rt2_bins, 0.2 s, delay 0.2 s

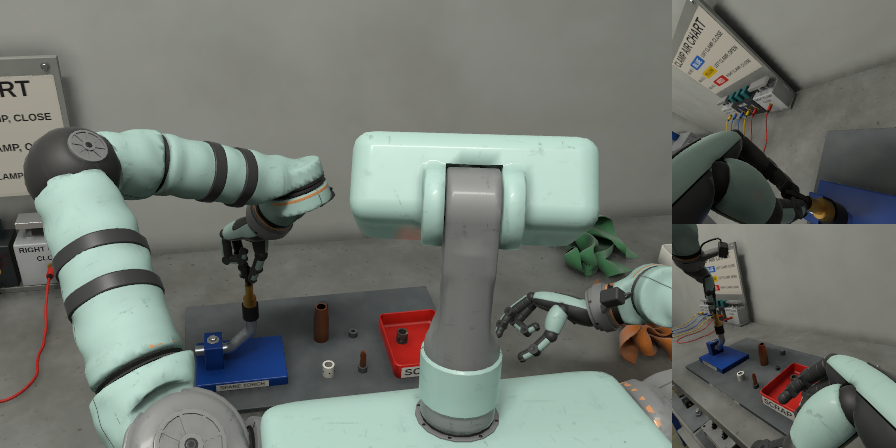R 353 -199 147, -22 73 -64, 96 29 0, 26, tips 13 13 104, 13 66 105, 5 37 62. L 507 158 192, 0 0 -100, -60 -80 0, 0, tips 12 -29 105, 14 -45 106, 6 -37 57. Base. Camera -357 172 805, 84 -14 -52, -16 -99 1

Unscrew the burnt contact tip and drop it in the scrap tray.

0 128 128 128 128 128 128 172 128 128 128 128 128 128 128 128 128 128 127 127 127 129 211 255 128 128 128 128 126 129 128 128 127 128 128 128
